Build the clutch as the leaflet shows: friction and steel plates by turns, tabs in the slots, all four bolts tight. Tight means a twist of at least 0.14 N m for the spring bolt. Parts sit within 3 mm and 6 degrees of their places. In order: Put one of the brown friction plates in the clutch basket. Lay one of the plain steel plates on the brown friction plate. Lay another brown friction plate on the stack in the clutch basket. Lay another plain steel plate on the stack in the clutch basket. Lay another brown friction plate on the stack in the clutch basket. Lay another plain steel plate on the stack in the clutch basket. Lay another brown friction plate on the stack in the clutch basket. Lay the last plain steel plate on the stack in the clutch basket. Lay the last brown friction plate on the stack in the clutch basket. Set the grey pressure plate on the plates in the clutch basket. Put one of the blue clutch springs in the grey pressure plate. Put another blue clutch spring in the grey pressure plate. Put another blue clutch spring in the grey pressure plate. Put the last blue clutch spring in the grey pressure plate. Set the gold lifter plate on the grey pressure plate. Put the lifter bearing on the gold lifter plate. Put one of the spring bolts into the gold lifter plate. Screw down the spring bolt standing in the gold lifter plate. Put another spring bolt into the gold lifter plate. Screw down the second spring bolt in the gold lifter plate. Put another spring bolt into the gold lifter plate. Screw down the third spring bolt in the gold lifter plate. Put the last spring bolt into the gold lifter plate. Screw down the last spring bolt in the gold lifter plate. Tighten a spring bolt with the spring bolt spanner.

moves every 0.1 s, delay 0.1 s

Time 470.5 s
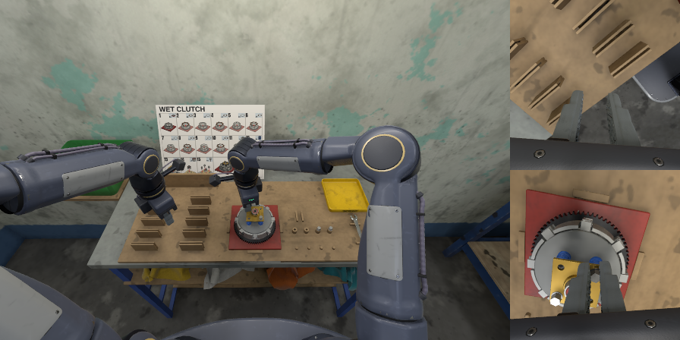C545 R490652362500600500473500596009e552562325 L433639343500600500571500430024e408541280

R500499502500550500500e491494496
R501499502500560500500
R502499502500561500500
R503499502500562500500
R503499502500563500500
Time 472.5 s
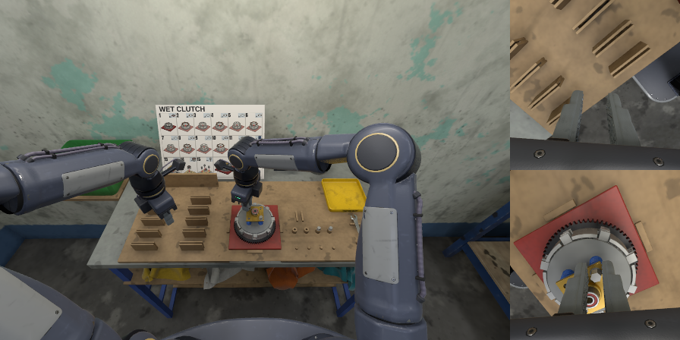C545 R490652363500600500527500596014e549559323 L433639343500600500571500430024e408541280

R501500496500455500486e508509506
R501499497501473500500e505505503
R501499498500493500500
R500499500500522500500
R500499501500547500500
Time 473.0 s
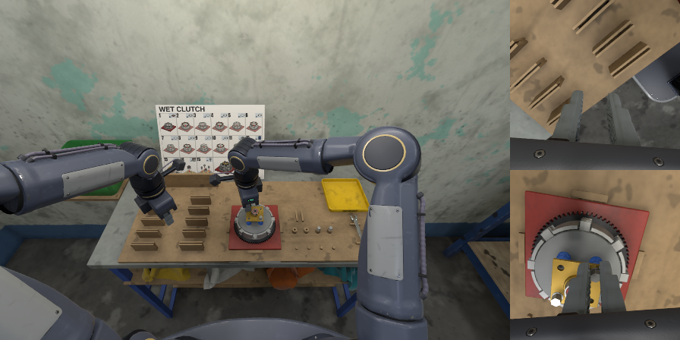C545 R490652362500600500475500597009e552563325 L433639343500600500571500430024e408541280

R501499502500559500500
R502499502500562500500
R502499502500562500500
R503499502500563500500e489493494
R504499501500562500500
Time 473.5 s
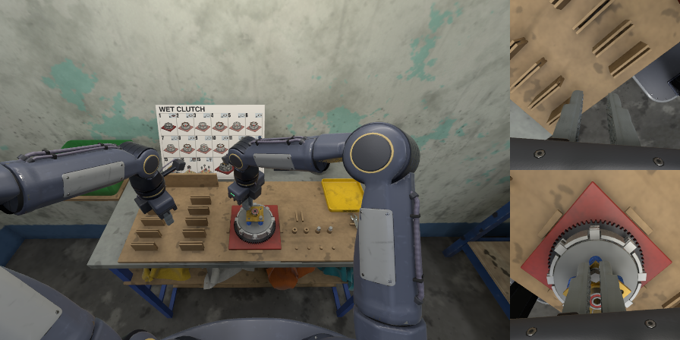C545 R490652364500600500574500567009e546558321 L433639343500600500571500430024e408541280

R504499501500561500500
R504499500501554500500
R504499499501546500515
R503499499500527500505
R502499499500507500500
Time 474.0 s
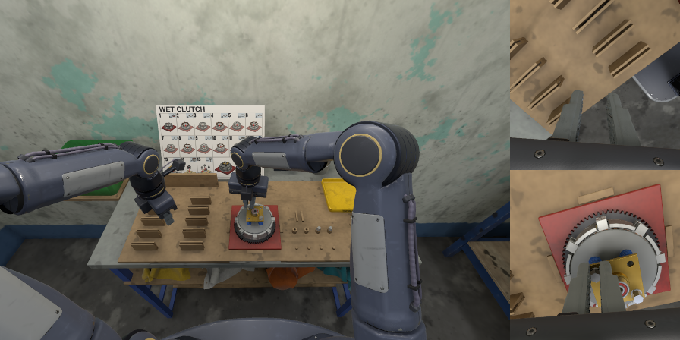C545 R492652364500600500598500478009e541553317 L433639343500600500571500430024e408541280

R500499499500477500500
R498499499500452500500
R497499499500441500500
R497500498500439500500e514512511
R498500497500439500500
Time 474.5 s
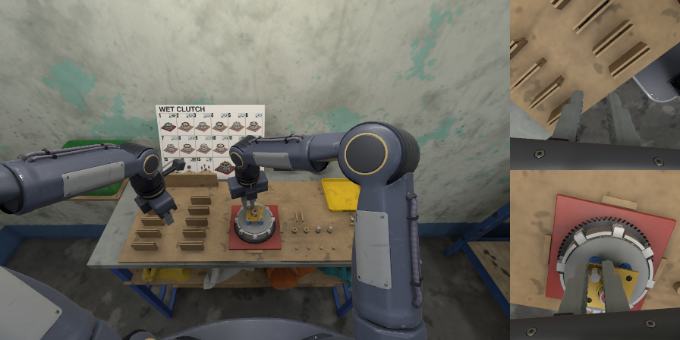C545 R491652364500600500591500540014e543555319 L433639343500600500571500430024e408541280

R499500497501439500500
R499499496501438500500
R499499495500439500500
R500499495500445500500
R500500496500456500486e509510507
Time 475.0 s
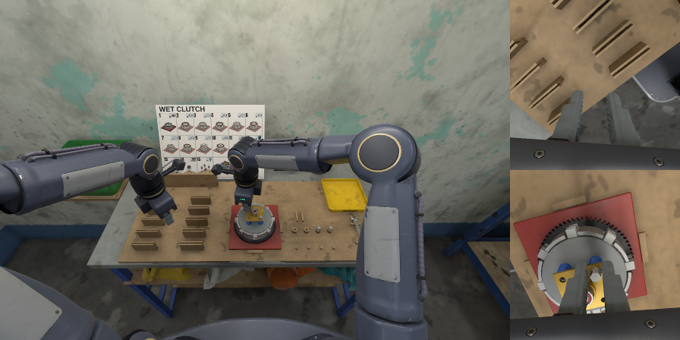C545 R490652362500600500505500600014e550560324 L433639343500600500571500430024e408541280

R501499498500473500500
hold
R501499499501498500500
hold
R500500499500500500500
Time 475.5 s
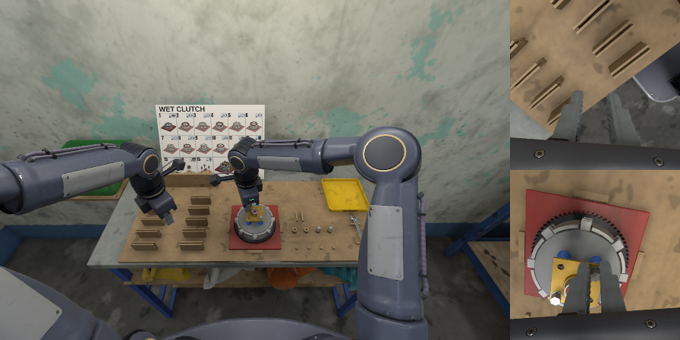C545 R490652362500600501473499596009e553563325 L433639343500600500571500430024e408541280

hold
hold
hold
R500500500500525500500
R500500501500549500500
R501500502500561500500
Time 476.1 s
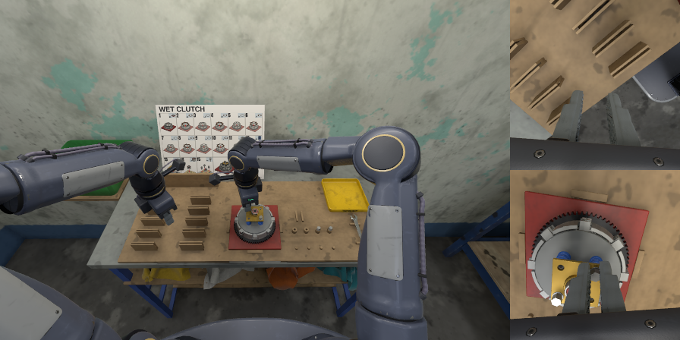C545 R490652362500600500485500599009e551562325 L433639343500600500571500430024e408541280

R501500502500562500500
R502500502500563500500e490492494
R503500502500562500500
R504500501501561501500
R504500501501561500500
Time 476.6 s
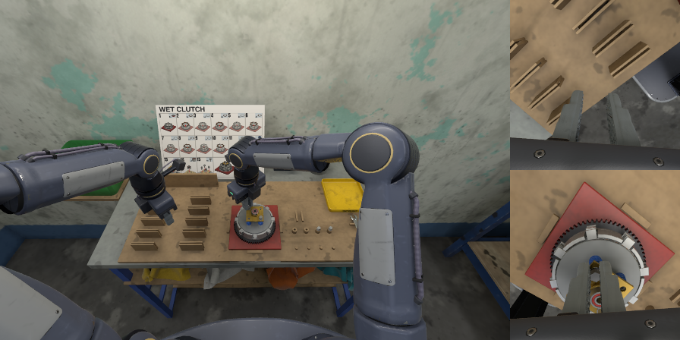C545 R490652364500600500581500558009e545557321 L433640344500600500571500430024e408541281

R504500500500555500500
R504499500500546500514
R503499499500528500505
R502499500501507500500
R500499500501478500500
